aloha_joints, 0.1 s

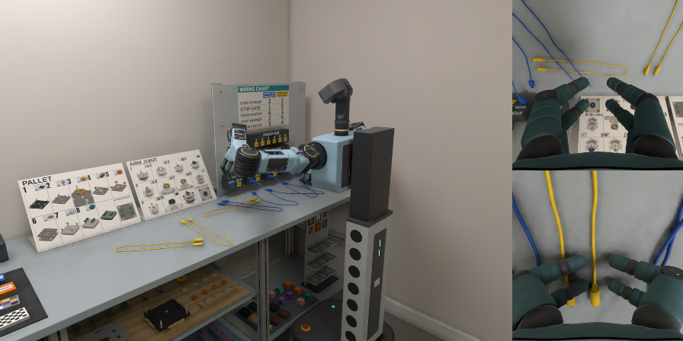R joints 103 58 -125 98 95 -67 -57, 469 -310 -4, -4 0 -100, -6 100 0, 24, tips 19 -20 109, 19 20 109, -19 21 109, -19 -20 109. L joints 132 85 -114 123 93 -91 -52, 424 341 206, 27 0 -96, 0 100 0, 24, tips 19 20 131, 19 -20 131, -19 -20 131, -19 20 131. Torso joints 680. Base. Camera -796 1302 626, 71 -65 -25, -68 -73 -2
[2.308, 1.475, -1.989, 2.154, 1.625, -1.582, -0.902, 0.22, 0.019, 0.020, 0.131, 0.019, -0.020, 0.131, -0.019, -0.020, 0.131, -0.019, 0.020, 0.131, 1.797, 1.005, -2.174, 1.704, 1.664, -1.178, -0.989, 0.21, 0.019, -0.020, 0.109, 0.019, 0.020, 0.109, -0.019, 0.021, 0.109, -0.019, -0.020, 0.109, 0.680, 0.000, 0.000, 0.000]

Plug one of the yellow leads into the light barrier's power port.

[2.308, 1.474, -1.990, 2.153, 1.625, -1.582, -0.902, 0.22, 0.019, 0.020, 0.131, 0.019, -0.020, 0.131, -0.019, -0.021, 0.131, -0.019, 0.020, 0.131, 1.788, 1.001, -2.174, 1.700, 1.661, -1.167, -0.987, 0.22, 0.019, -0.020, 0.109, 0.019, 0.020, 0.109, -0.019, 0.020, 0.109, -0.019, -0.020, 0.109, 0.680, 0.000, 0.000, 0.000]
